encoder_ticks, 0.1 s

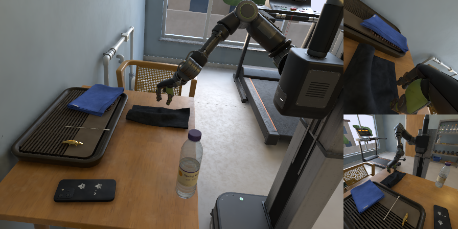R joints 131 21 25 102 -101 -48 112, 556 -150 72, 1 0 -100, 83 -56 1, 34, tips 16 24 113, 25 73 114, 7 77 114, -12 47 63, -26 44 58. Torso joints 698. Camera 511 864 621, 0 -85 -52, -99 -6 9
3534,2283,2334,3204,901,1504,3324,34,16,24,113,25,73,114,7,77,114,-12,47,63,-26,44,58,698

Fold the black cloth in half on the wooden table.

3474,2221,2363,3097,988,1428,3358,35,16,24,113,25,76,114,7,76,114,-12,47,63,-26,44,58,698
